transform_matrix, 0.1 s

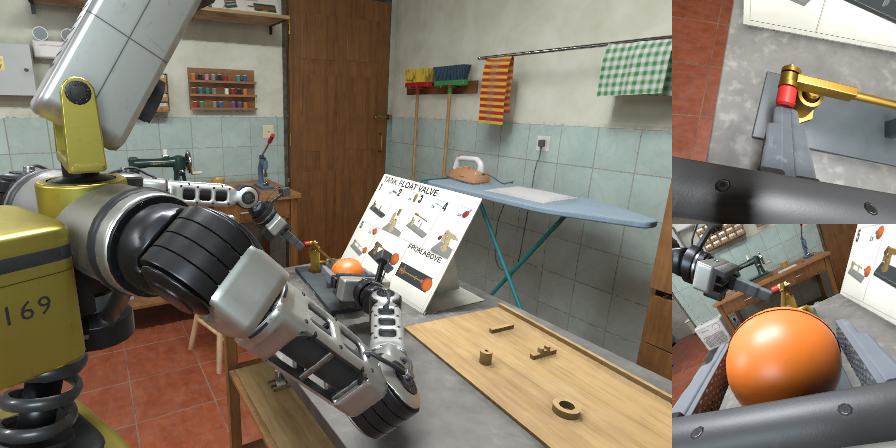R 588 -24 91, 53 85 0, 84 -52 -17, 88. L 680 201 90, 60 -36 -72, -52 -86 0, 0. Base. Camera -220 -601 472, 77 58 -26, 60 -80 1
right matrix: 0.143 0.835 0.531 0.588 -0.086 -0.524 0.847 -0.024 0.986 -0.167 -0.003 0.091; gripper: 0.088
left matrix: 0.612 -0.518 0.597 0.680 -0.374 -0.855 -0.359 0.201 0.697 -0.003 -0.717 0.090; gripper: 0.000
base: 0.000 0.000 0.000

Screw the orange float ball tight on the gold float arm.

right matrix: -0.271 0.802 0.532 0.588 0.174 -0.503 0.847 -0.024 0.947 0.322 -0.003 0.091
